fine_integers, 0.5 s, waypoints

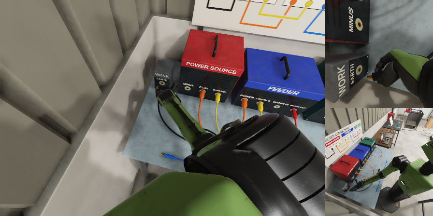R 585 -328 77, 94 -1 -35, -33 -35 -87, 13, tips 4 33 122, 24 56 123, 12 66 127, -10 44 56. Base. Head -33 58. Camera 108 -38 800, 44 -29 -85, -55 -84 0
58541,-32751,7724,-17741,12317,-12354,1350,436,3289,12246,2412,5647,12322,1230,6631,12694,-1002,4359,5580,0,0,0,-5765,10129

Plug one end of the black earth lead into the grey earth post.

56453,-29719,7007,-21633,5976,-11675,58,1910,6979,10523,2045,4466,11826,488,4136,11503,-999,4314,5570,-2,0,-1,-5762,10129
